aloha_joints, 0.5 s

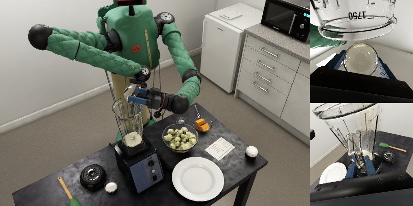R joints -38 134 36 132 54 -89 -56, 705 -368 357, 62 -60 -50, -69 -72 0, 23. L joints 74 -14 -43 55 -38 71 97, 784 -411 547, -57 -77 28, 82 -51 27, 90. Torso joints 763. Camera 1597 -787 1267, -65 39 -66, 54 84 -4
[1.290, -0.242, -0.753, 0.958, -0.655, 1.247, 1.687, 0.82, -0.663, 2.340, 0.622, 2.296, 0.940, -1.557, -0.979, 0.21, 0.763]

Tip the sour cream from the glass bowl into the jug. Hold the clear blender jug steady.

[1.290, -0.242, -0.753, 0.958, -0.655, 1.246, 1.688, 0.68, -0.663, 2.339, 0.622, 2.298, 0.935, -1.554, -0.981, 0.09, 0.763]
